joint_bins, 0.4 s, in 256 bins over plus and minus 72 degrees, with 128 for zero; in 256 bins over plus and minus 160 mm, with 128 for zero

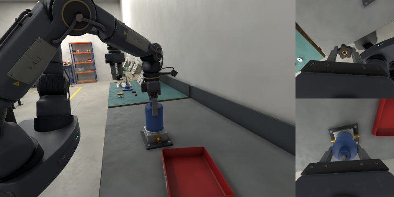R joints -21 53 16 73 -31 70 47, 511 38 978, 0 0 -100, 0 -100 0, 73. L joints -67 -1 -65 107 -22 75 158, 358 281 1090, 0 0 -100, -50 -87 0, 44. Torso joints 529. Base. Camera 435 -580 1205, 9 96 -28, 99 -11 -6

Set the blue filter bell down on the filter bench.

126 125 129 124 130 134 127 147 128 128 128 128 128 128 128 79 128 128 128 128
